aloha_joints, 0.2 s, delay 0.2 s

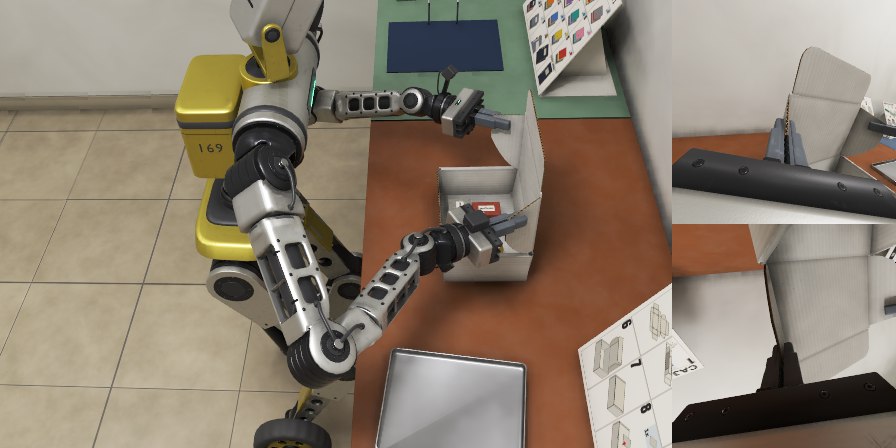R joints 41 61 -73 125 -38 -34 -83, 484 -128 195, 87 48 -9, -48 88 -1, 3. L joints -8 20 -9 120 60 -15 140, 482 142 198, 88 -47 10, -47 -88 -1, 3. Torso joints 387. Base. Camera 298 -1066 1221, -11 67 -74, 99 8 -7
[-0.139, 0.344, -0.159, 2.088, 1.055, -0.260, 2.438, 0.03, 0.712, 1.059, -1.280, 2.173, -0.668, -0.596, -1.440, 0.03, 0.387, 0.000, 0.000, 0.000]

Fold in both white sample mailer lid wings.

[-0.064, 0.533, -0.460, 1.986, 1.195, 0.297, 2.335, 0.04, 0.701, 0.991, -1.300, 2.206, -0.630, -0.789, -1.520, 0.04, 0.388, 0.000, 0.000, 0.000]
